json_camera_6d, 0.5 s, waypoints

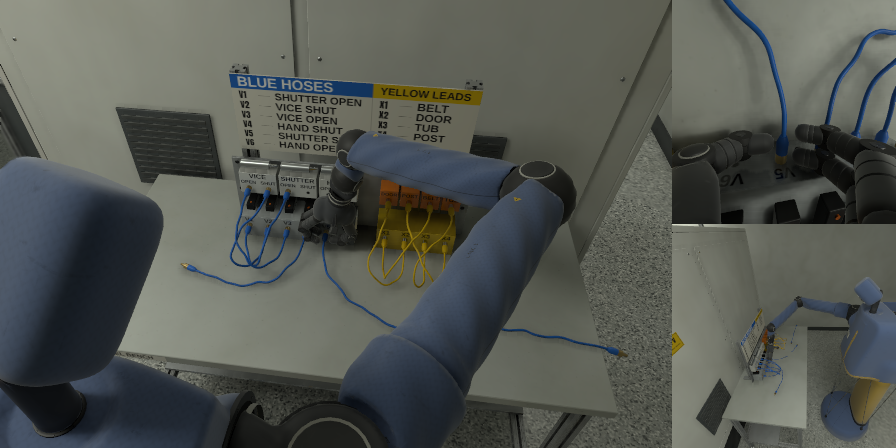R -33 43 1416, -23 59 77, -97 -24 -10, 22, tips 0 -23 159, 15 22 160, -15 21 160. Base. Camera 1073, 0 -71 -71
{"arm": {"position": [-0.033, 0.043, 1.416], "rotation": [-0.131, 0.769, -0.625, -0.965, -0.243, -0.097], "gripper": 0.022, "thumb": [0.000, -0.023, 0.159], "index": [0.015, 0.022, 0.160], "middle": [-0.015, 0.021, 0.160]}, "base": [0.000, 0.000, 0.000]}

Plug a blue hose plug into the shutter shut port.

{"arm": {"position": [-0.025, 0.005, 1.361], "rotation": [-0.156, 0.766, -0.623, -0.964, -0.256, -0.074], "gripper": 0.022, "thumb": [0.000, -0.024, 0.159], "index": [0.015, 0.022, 0.160], "middle": [-0.015, 0.021, 0.160]}, "base": [0.000, 0.000, 0.000]}
